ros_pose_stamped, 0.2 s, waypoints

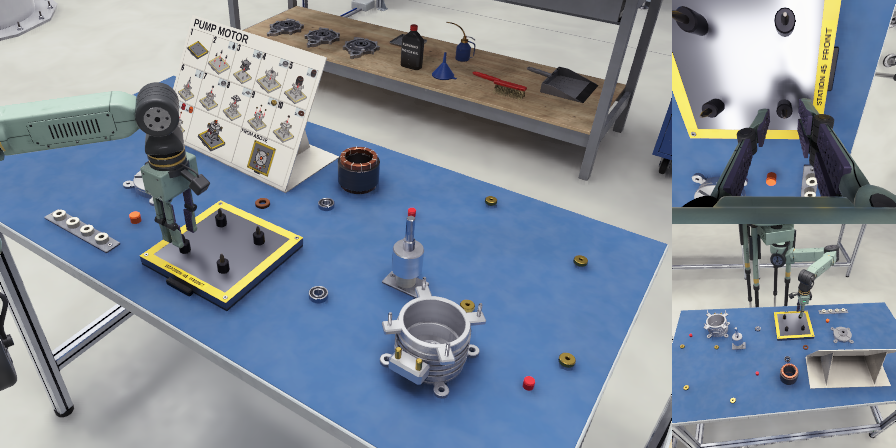R 673 -45 75, 0 0 -100, -96 29 0, 34. Base. Camera -122 -608 796, 75 25 -61, 31 -95 0
pose: {position: {x: 0.6726, y: -0.0452, z: 0.0747}, orientation: {x: -0.595, y: 0.804, z: -0.002, w: 0.001}}
gripper: {position: 0.0344}
base: {forward: 0.0000, left: 0.0000, turn_left: 0.000}

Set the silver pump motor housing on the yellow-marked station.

pose: {position: {x: 0.6676, y: -0.0708, z: 0.1007}, orientation: {x: -0.660, y: 0.751, z: -0.002, w: 0.001}}
gripper: {position: 0.0404}
base: {forward: -0.0001, left: 0.0001, turn_left: 0.000}
